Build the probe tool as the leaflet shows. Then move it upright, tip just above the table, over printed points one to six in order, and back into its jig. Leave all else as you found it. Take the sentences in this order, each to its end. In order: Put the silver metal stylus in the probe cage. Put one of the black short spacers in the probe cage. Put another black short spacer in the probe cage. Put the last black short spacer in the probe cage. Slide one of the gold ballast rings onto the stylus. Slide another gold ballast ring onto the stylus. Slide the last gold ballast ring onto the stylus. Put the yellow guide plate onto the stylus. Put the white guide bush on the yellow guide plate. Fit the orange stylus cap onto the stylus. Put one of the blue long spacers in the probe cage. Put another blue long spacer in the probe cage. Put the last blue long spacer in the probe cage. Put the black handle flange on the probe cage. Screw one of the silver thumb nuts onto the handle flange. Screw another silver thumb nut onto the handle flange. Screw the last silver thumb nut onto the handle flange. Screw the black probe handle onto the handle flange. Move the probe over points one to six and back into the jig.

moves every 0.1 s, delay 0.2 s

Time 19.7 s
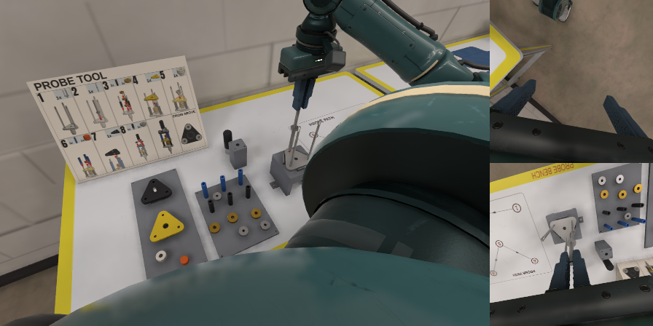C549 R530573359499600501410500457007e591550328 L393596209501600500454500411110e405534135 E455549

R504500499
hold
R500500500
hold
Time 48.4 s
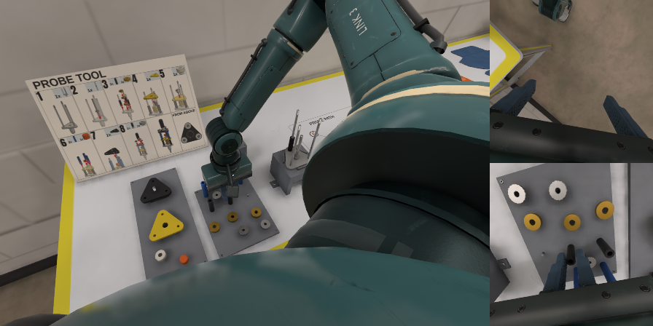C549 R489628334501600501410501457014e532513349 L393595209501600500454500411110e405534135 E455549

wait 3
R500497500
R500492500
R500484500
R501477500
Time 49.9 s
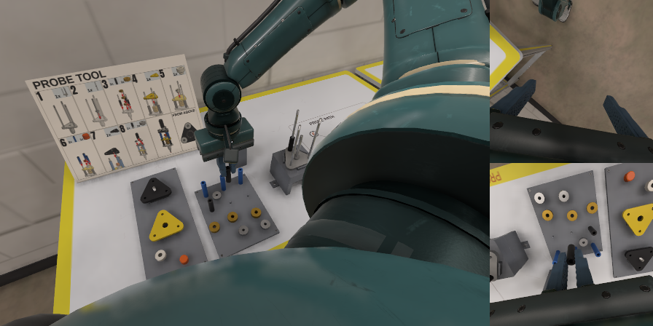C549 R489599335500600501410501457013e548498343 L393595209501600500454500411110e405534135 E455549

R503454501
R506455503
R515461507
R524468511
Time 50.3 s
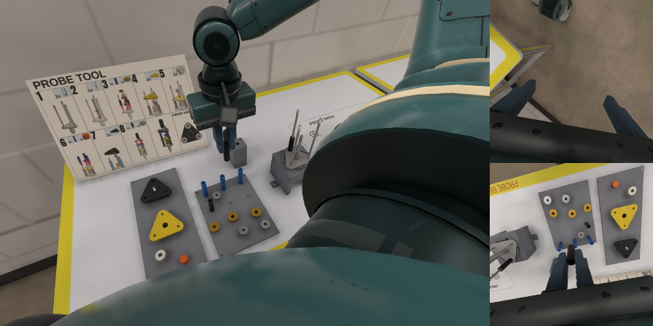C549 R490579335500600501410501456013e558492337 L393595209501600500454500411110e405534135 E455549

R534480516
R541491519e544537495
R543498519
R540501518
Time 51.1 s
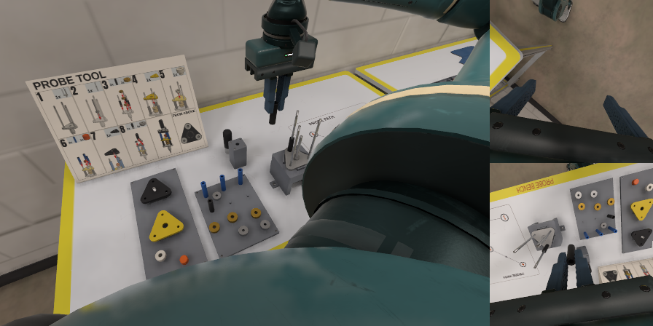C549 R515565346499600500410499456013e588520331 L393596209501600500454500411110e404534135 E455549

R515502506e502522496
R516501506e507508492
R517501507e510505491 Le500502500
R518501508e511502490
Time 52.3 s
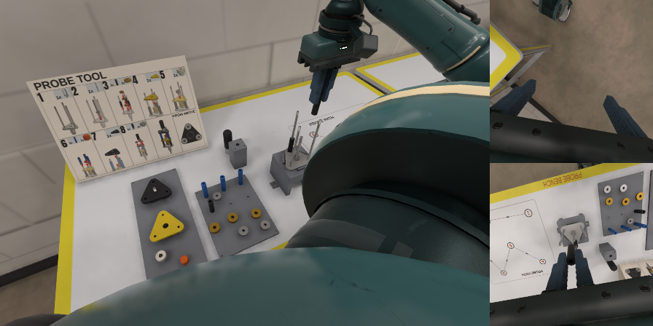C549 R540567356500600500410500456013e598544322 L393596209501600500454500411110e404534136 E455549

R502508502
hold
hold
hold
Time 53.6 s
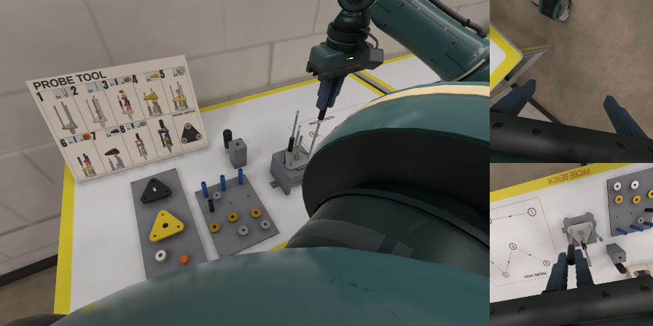C549 R544572358500600501410500456013e600545319 L393596209501600500454500411110e405534135 E455549

R500504500
R500504500
R500504500
R500503500
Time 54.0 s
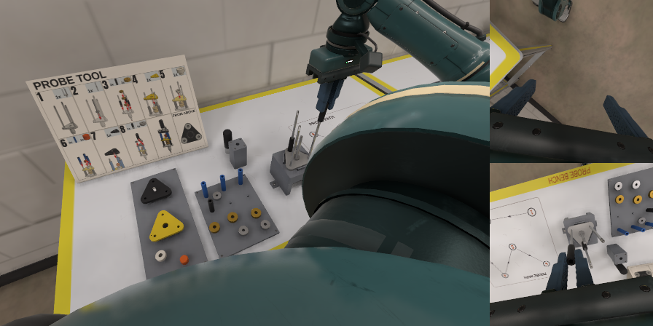C549 R544573359500600501410501456013e600546318 L393596209501600500454500411110e405534135 E455549

R500503500e499505500
R500503500
R500504500
R500504500
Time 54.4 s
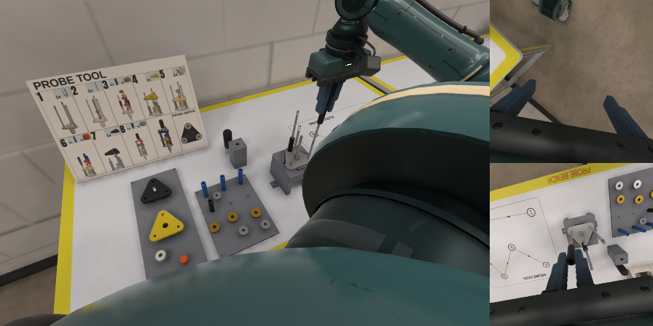C549 R544575359500600501410500456013e600547318 L393596209501600500454500411110e405534136 E455549

R500504500
R500504500
R500505500
R500506500
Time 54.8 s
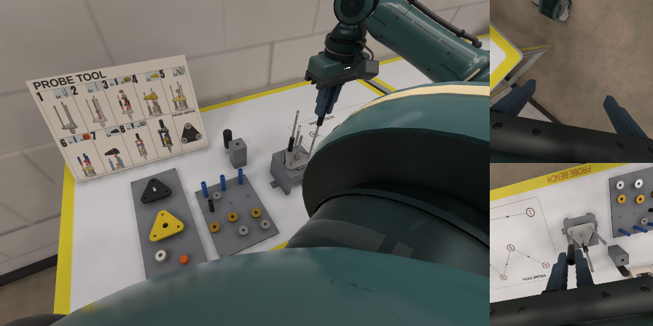C549 R544576359500600501410501456013e600547317 L393595209501600500454500411110e405534135 E455549

R500506500
R500506500
R500506500
R500506500
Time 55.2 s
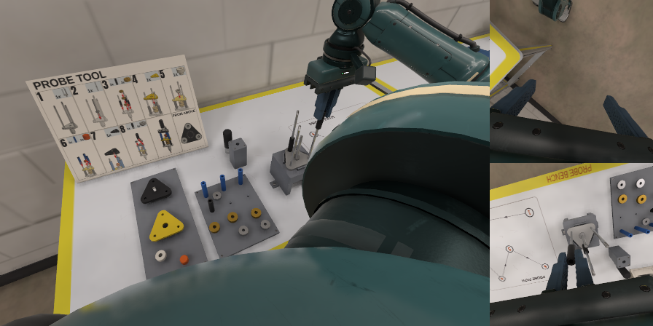C549 R544579359500600501410500456013e601548317 L393595209501600500454500411110e405534135 E455549

R500506500
R500506500
R500505500
R501505500
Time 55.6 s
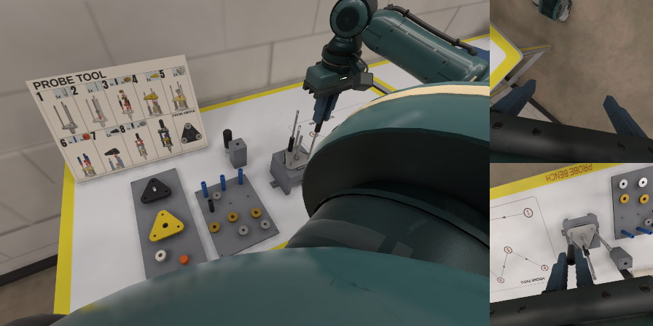C549 R544582359500600501410501456013e601548316 L393596209501600500454500411110e405534135 E455549

R501506500
R500506500
R500506500
R500506500
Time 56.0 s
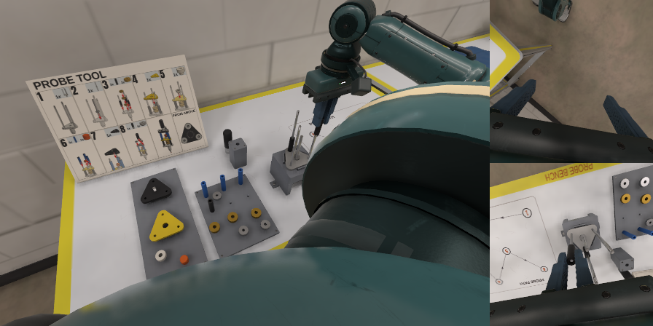C549 R544584359500600501410500456013e602549315 L393596209501600500454500411110e405534135 E455549

R500506500
R501505500
R500505500
R500506500e499505499
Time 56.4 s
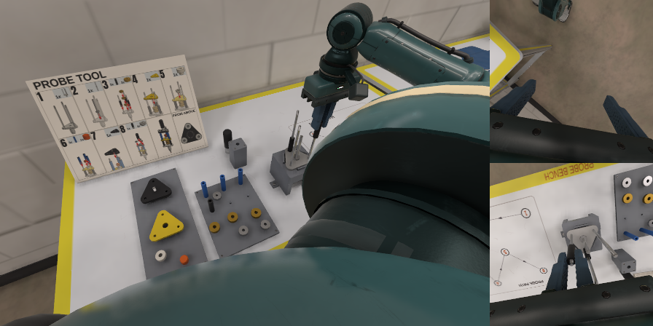C549 R544586359500600501410501456013e602549315 L393596209501600500454500411110e405534135 E455549

R501506500
R501506500
R500506500
R500506500e499504500
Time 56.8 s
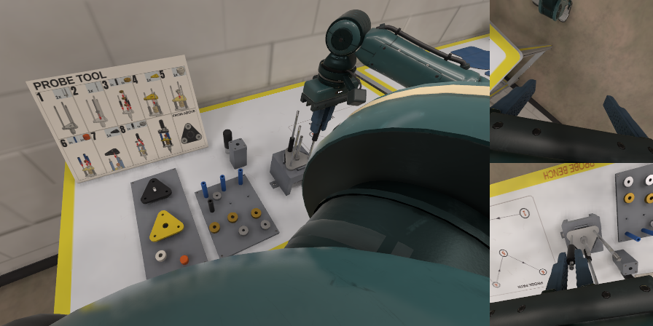C549 R544589359500600501410500456013e602551314 L393596209501600500454500411110e405534135 E455549

R500505500
R500505500
R500506500
R500506500
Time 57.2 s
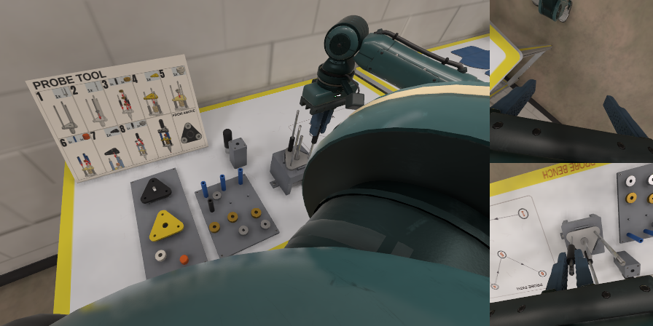C549 R544591359500600501410501456013e602552314 L393595209501600500454500411110e405534135 E455549

R500506501
R501506501
R501506500
R500506500
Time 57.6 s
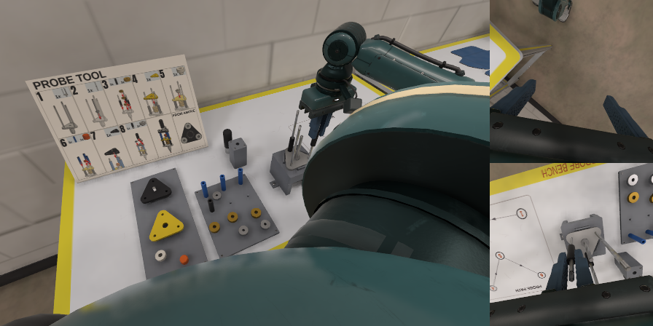C549 R544593359500600501410500456013e602552313 L393595209501600500454500411110e405534135 E455549

R500506500
R500506500
R501506500
R501506501
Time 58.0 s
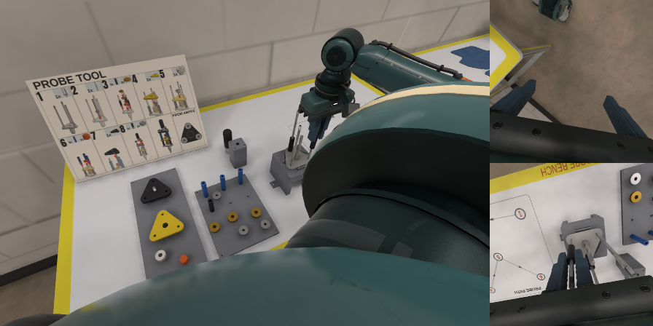C549 R544596359500600501410501456013e602552313 L393595209501600500454500411110e405534135 E455549

R501506501
R500505500
R500504500
Re499504500
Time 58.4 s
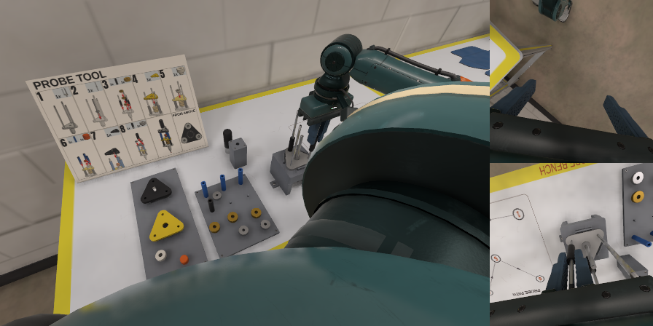C549 R545599359500600500410500456013e602553312 L393595209501600500454500411110e405534136 E455549

hold
hold
hold
R500500500500500500514
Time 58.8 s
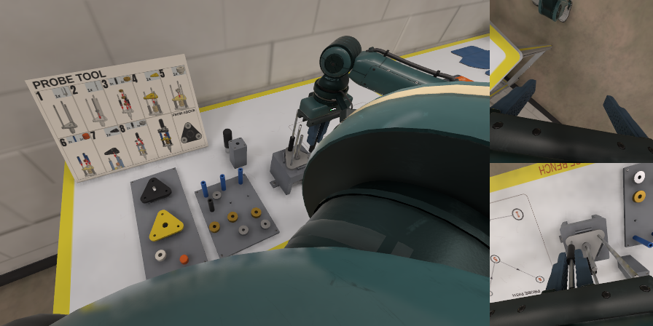C549 R544599359500600501410500456013e602554312 L393595209501600500454500411110e405534135 E455549

R500500500500500500511
hold
hold
hold
hold
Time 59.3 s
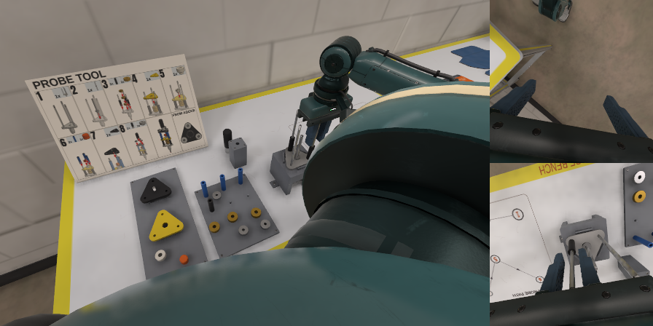C549 R544599359500600501410500457024e602554312 L393595209501600500454500411110e405534135 E455549

R500496500
R500492500
R500485500
R500478499
R500470500
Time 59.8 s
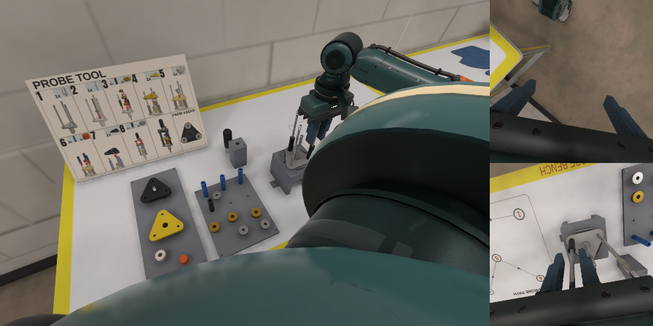C549 R544597359500600501410500456024e602554312 L393595209501600500454500411110e405534135 E455549

R500464500
R497460499
R491461497
R479472491
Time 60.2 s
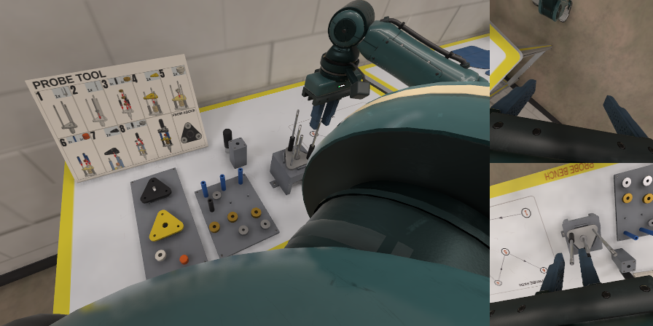C549 R544583359500600501410500456024e601553315 L393595209501600500454500411110e405534135 E455549

R468486485
R461495483
R459499483500500500508
R458499482
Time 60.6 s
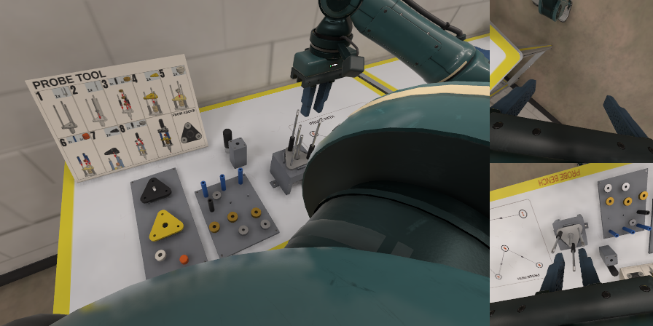C549 R534573354500600501410501456024e597547322 L393595209501600500454500411110e405534135 E455549

R458499480
R457499481
R457500482
R457501482
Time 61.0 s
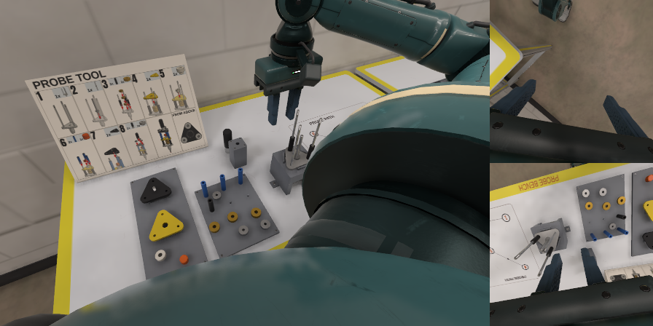C549 R516572346501600501410501456032e589534332 L393595209501600500454500411110e405534135 E455549

R457501482
R457501483
R458503483
R460509482
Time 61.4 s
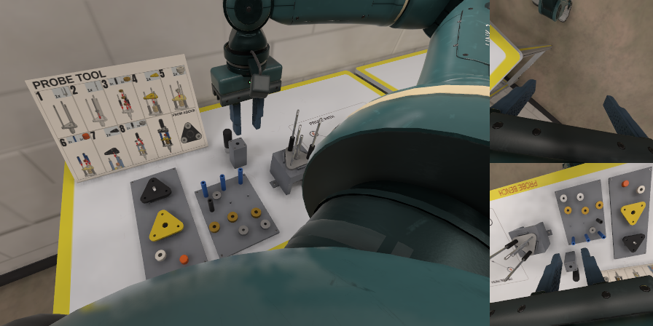C549 R498572338501600501410502456032e575518341 L393595209501600500454500411110e405534135 E455549

R463516483e456477508
R470527488e459482505
R477536493e464490503
R487542496
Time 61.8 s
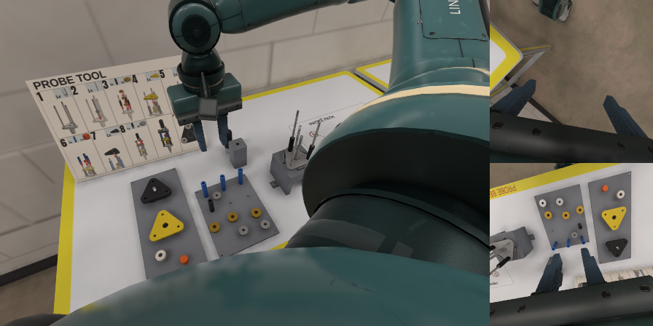C549 R482578330501600501410502456032e555507345 L393596209501600500454500411110e405534136 E455549

R494543499
R498545500e480510506
R499545500e477507504
R500543500
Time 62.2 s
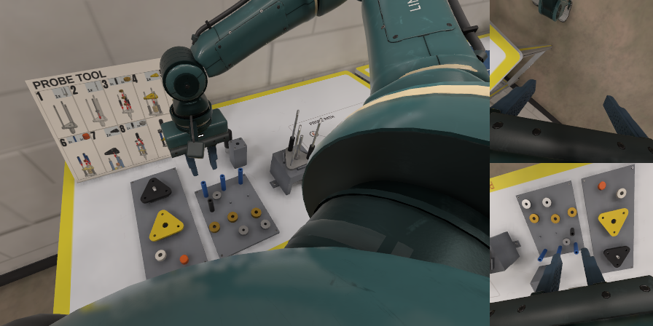C549 R477595329501600501410501457032e542506347 L393595209501600500454500411110e405534135 E455549

R501540500
R501533500
R500525500e485508502
R499516500e486501499
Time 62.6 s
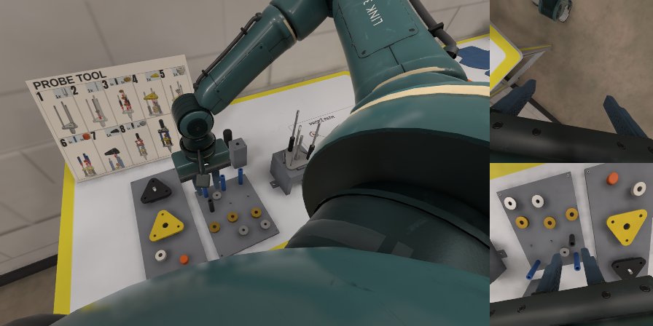C549 R477614329501600501410501457032e533511349 L393595209501600500454500411110e405534135 E455549

R499510500e489498498
R500505500
hold
hold
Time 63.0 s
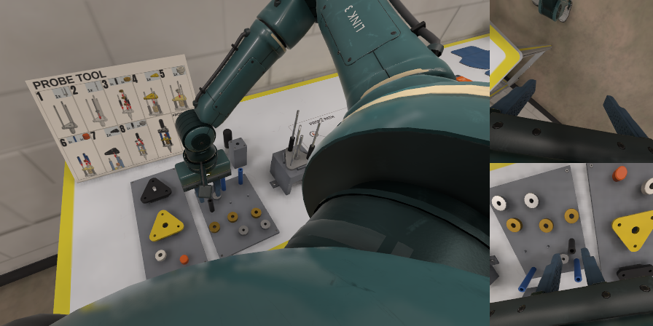C549 R477620329500600501410501456032e528512349 L393595209501600500454500411110e405534135 E455549

hold
R500502500e496499499
R500505500e492498499
R499509500e487497497
R499512500e484497496
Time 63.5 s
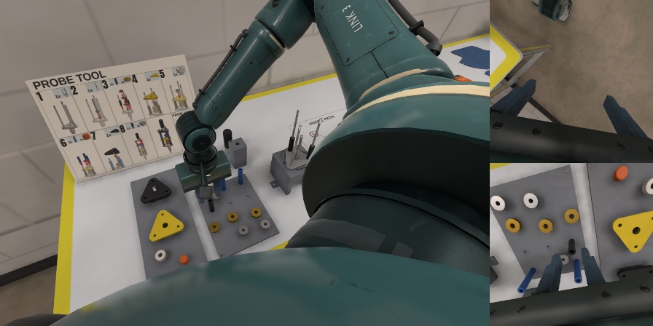C549 R477621329500600501410501456032e527512349 L393595209501600500454500411110e405534135 E455549

R500508500
hold
R501501500
hold
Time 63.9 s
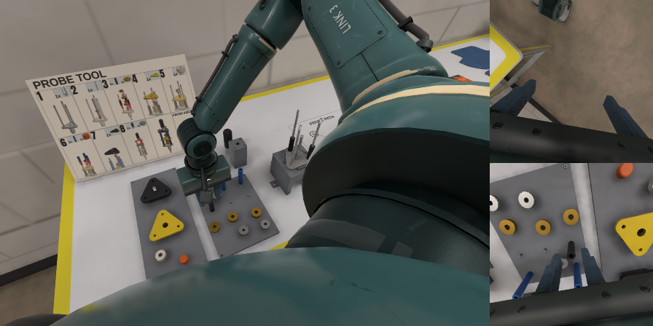C549 R477624329500600501410501456032e522511347 L393595209501600500454500411110e405534135 E455549

hold
hold
R500502500 L500502500
R500506500e498505499 L500507500e500506500
R499510500e498509499 L500511500e500512500
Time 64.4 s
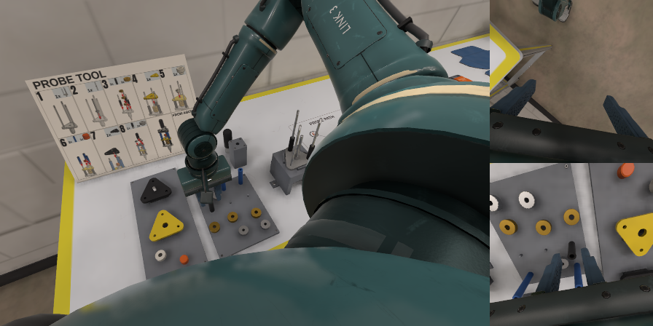C549 R477624329500600501410501456032e522511347 L393595209501600500454500411110e405534135 E455549

R499509500 L500509500
R500504500
hold
hold
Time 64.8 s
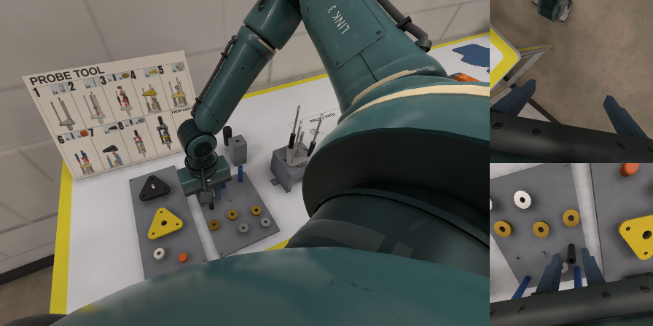C549 R477625329500600501410501456032e521511347 L393596209501600500454500411110e405534135 E455549

L500501500
hold
R500500500500500500468
hold
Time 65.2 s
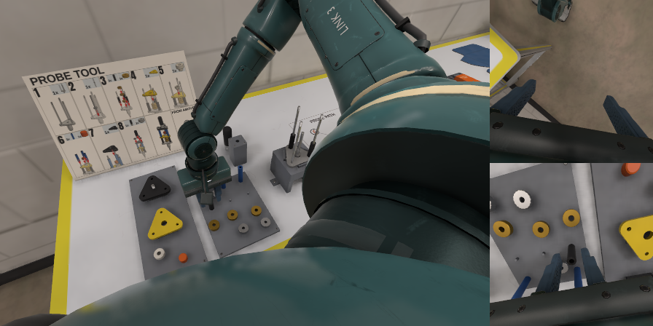C549 R477625329500600501410501456032e521512347 L393596209501600500454500411110e405534136 E455549

hold
hold
hold
hold
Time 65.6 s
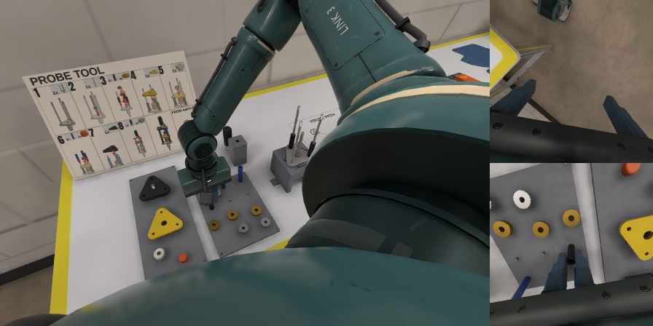C549 R477625329500600501410501456013e521512347 L393596209501600500454500411110e405534136 E455549

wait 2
R500496500e506501501
R500492500
R500484500e516498501
R500477500
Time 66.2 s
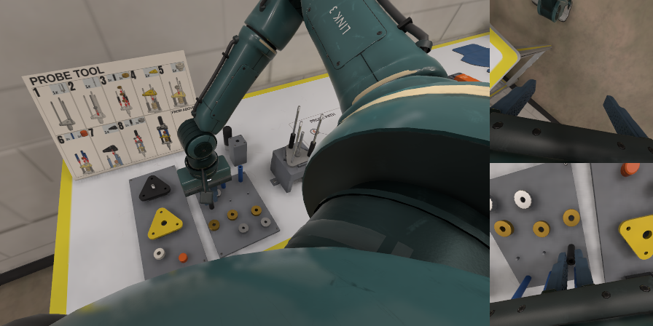C549 R477624329500600501410501456013e522511347 L393596209501600500454500411110e405534136 E455549

R500469500
R501463500
R500459500
R499457499
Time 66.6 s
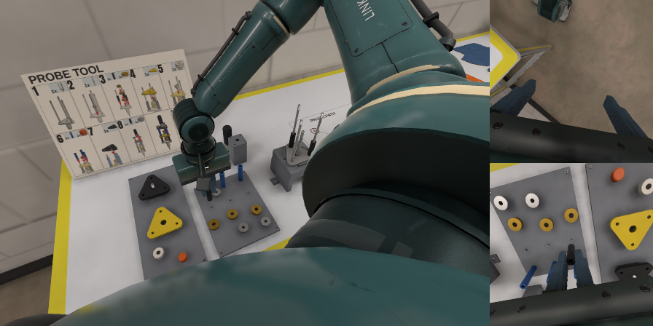C549 R477612329500600501410500456013e528507347 L393595209501600500454500411110e405534135 E455549

R499456499
R499455500
R499454501
R500454500
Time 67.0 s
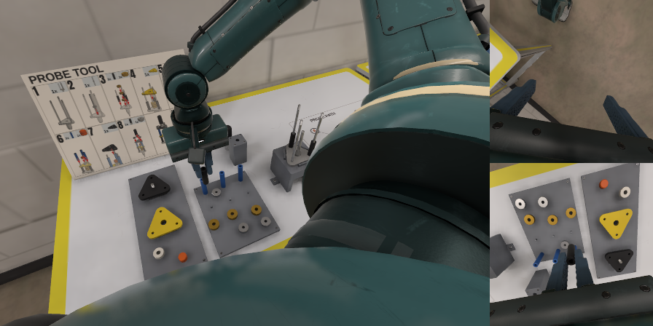C549 R477596328500600501410500456013e537498344 L393595209501600500454500411110e405534135 E455549

R502454501e520490493
R506455502
R514460506
R522466511
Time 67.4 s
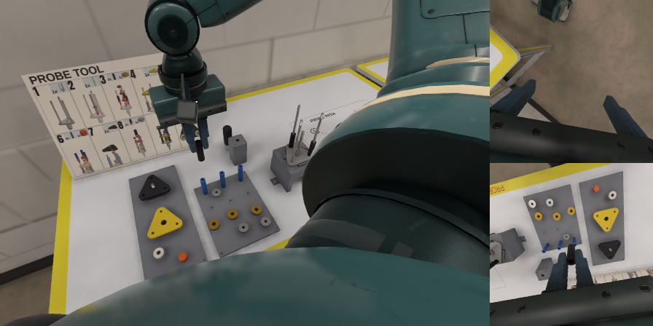C549 R477573329500600501410500456013e546493340 L393596209501600500454500411110e405534136 E455549

R531478515
R538489518e542516493
R542496518
R542500517
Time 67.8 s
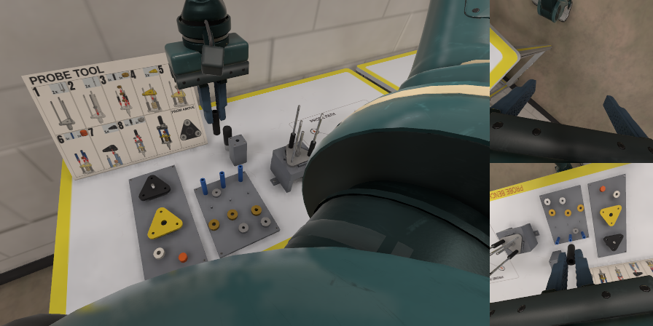C549 R486561333500600501410500456013e560493337 L393596209501600500454500411110e405534136 E455549

R542501518
R542501519
R542501518
R540501517
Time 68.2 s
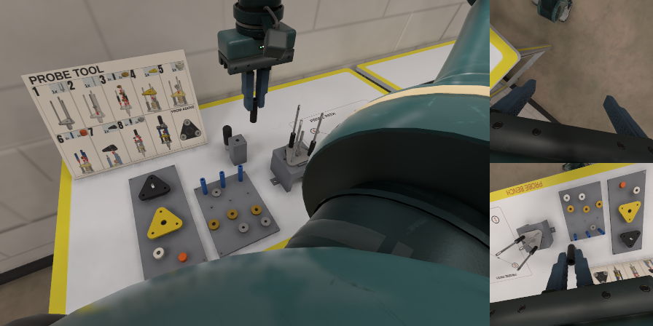C549 R506560342499600501410500456013e579507334 L393595209501600500454500411110e405534135 E455549

R530502513
R519502509
R513500506e503515498
R512500506
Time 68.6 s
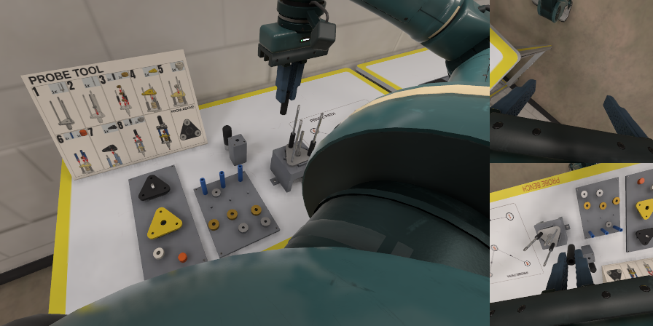C549 R519560347499600500410499456013e588532333 L393595209501600500454500411110e404534135 E455549

R512501505e506506494
R512501506e507501493 Le500499500
R514505506
R516511506e509511490
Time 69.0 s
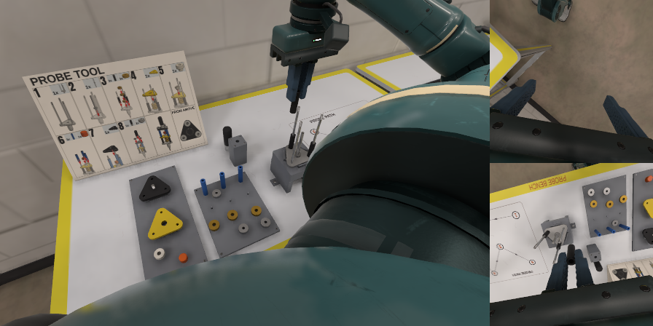C549 R525562350500600501410500456013e590539332 L393597209501600500454500411110e405535135 E455549

R511511505
R505511502
R500506500
hold
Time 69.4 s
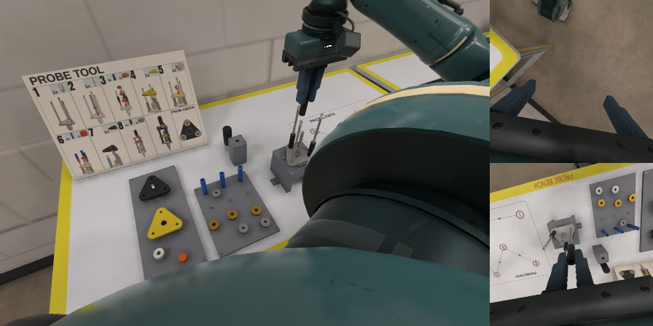C549 R531565353500600501410500456013e593541328 L393596209501600500454500411110e404534135 E455549

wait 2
R501501500
R501503499
R501505499
R501505499
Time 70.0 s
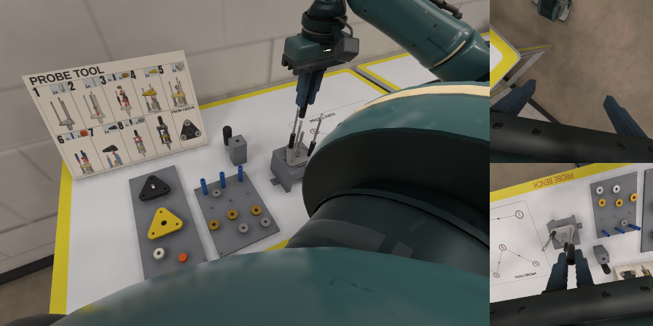C549 R531566353500600501410501456013e594542327 L393596209501600500454500411110e405534135 E455549

R501505500
R500505500
R500504500
R500503500
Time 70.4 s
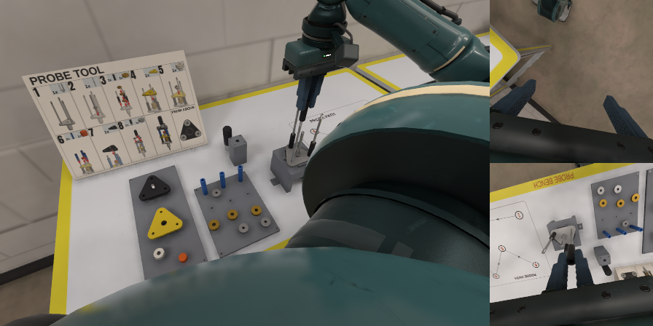C549 R531568352500600501410501456013e594543326 L393596209501600500454500411110e405534135 E455549

R500503500
R500503500
R500504500
R500504500
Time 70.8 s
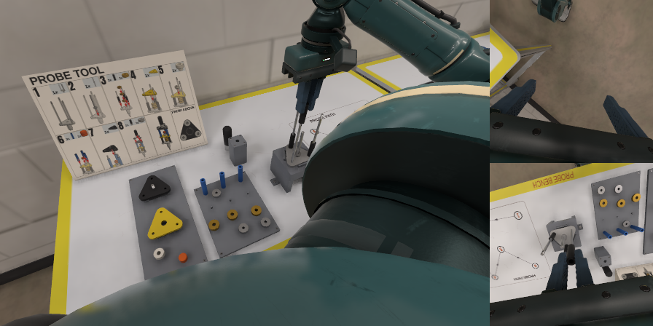C549 R531570352500600501410501456013e595544326 L393596209501600500454500411110e405534135 E455549

R500504500
R500504500
R500504499
R500504499
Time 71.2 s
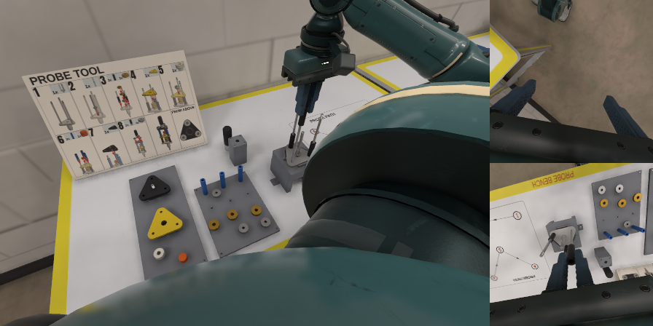C549 R531571352500600501410501456013e595544325 L393596209501600500454500411110e405534135 E455549

R500505500
R500500500
hold
hold
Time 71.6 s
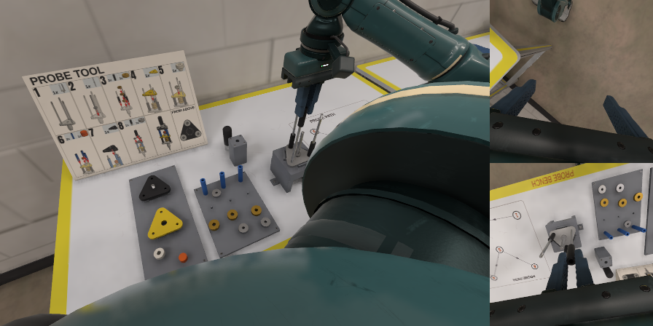C549 R531572352500600502410501456013e595545325 L393596209501600500454500411110e405534136 E455549

hold
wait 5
R499501500
R499502500
R500502500
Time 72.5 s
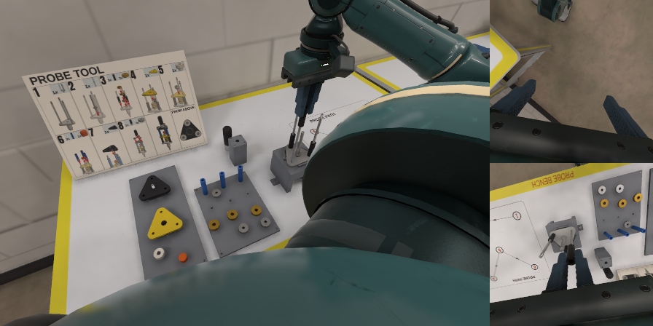C549 R531572352500600501410501456013e595545325 L393596209501600500454500411110e405534135 E455549

R501502500
R500503500
R500503500
R500503500
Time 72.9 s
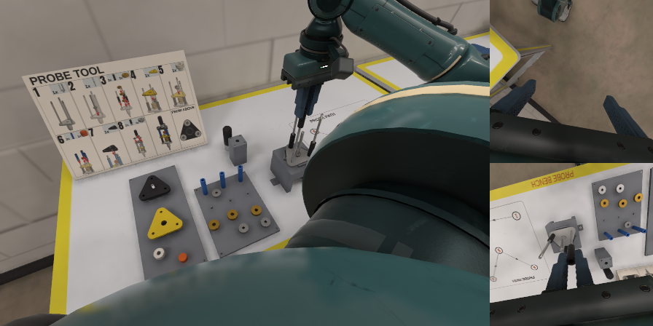C549 R531573352500600501410501456013e595545325 L393596209501600500454500411110e405534135 E455549

R500503500
R500505499
R500506499
R500506499
